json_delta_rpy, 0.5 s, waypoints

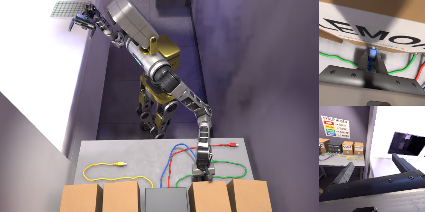R 297 -350 417, 65 76 -7, 72 -59 37, 110. L 125 673 59, 14 43 -89, 86 -50 -11, 21. Base. Camera 493 794 1272, -30 -45 -84, -84 54 1

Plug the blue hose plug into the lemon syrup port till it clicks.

{"right": {"position": {"x": 0.6, "y": 1.2, "z": 0.2}, "rotation": {"roll": -0.1, "pitch": 0.0, "yaw": 0.0}}, "left": {"position": {"x": 9.4, "y": 14.5, "z": 0.0}, "rotation": {"roll": 0.7, "pitch": -0.4, "yaw": -0.4}, "grip": 0.00}, "base": {"forward": -0.1, "left": -0.2, "turn_left": 0.0}}
